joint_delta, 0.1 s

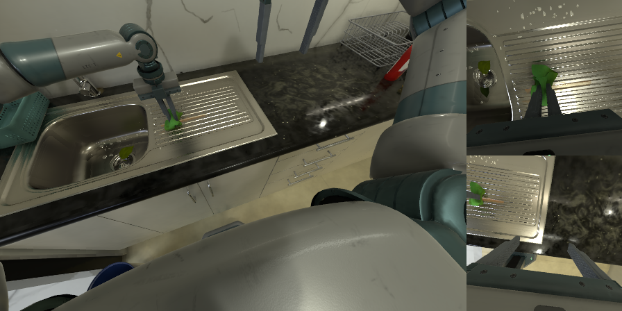R joints 106 53 -72 108 -70 115 -118, 515 -313 246, 0 0 -100, 0 -100 0, 128. L joints 95 20 -96 92 -85 85 -108, 624 47 16, 0 0 -100, 1 -100 0, 12. Torso joints 631. Camera 120 -25 461, 49 -18 -85, -34 -94 0

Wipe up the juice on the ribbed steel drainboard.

R500499500499500500500500 L499530497516497502486494
